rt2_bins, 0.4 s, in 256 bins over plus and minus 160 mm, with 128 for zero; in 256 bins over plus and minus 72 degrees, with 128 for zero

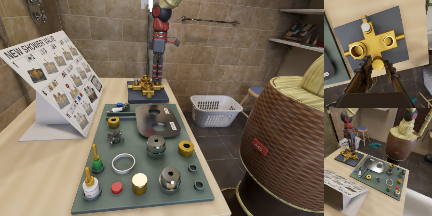R 460 -455 91, 0 0 -100, -28 -96 0, 35. Camera 631 310 372, -23 -83 -51, -97 22 8

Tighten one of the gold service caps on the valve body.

0 128 128 128 128 128 128 255
